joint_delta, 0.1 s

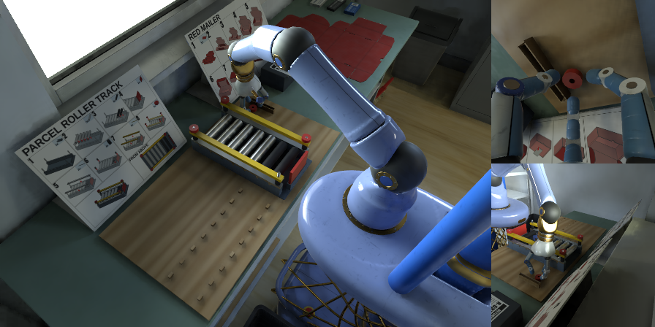R joints 7 59 -20 73 5 49 -52, 593 -235 44, -5 -22 -97, 85 51 -16, 40, tips 0 -28 146, 24 14 147, -24 14 147. Torso joints 520. Base. Camera 78 549 900, 35 -50 -79, -82 -57 0

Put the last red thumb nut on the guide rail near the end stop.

R504511503500501487499499i500500501m500501500
